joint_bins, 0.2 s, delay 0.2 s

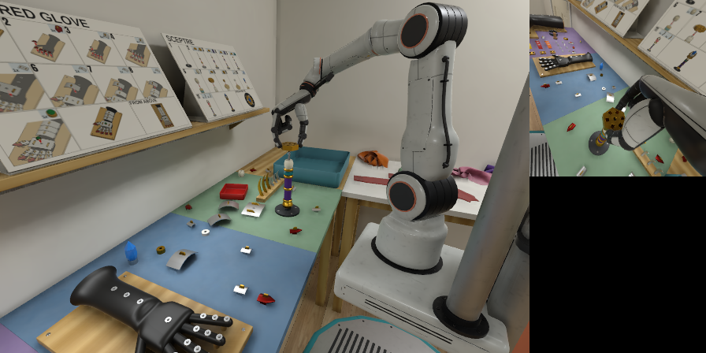R joints 32 4 101 9 100 -110, 490 -92 1058, -19 20 -96, 71 70 0, 33, tips 21 28 176, 21 102 178, 9 63 89, -14 60 80, -31 59 72. Torso joints 430. Base. Camera 39 668 1281, 55 -75 -37, -81 -59 0

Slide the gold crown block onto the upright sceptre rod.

128 128 130 129 126 128 33 128 128 128 128 128 128 128 128 128 128 128 128 128 128 128 128 128 128 128
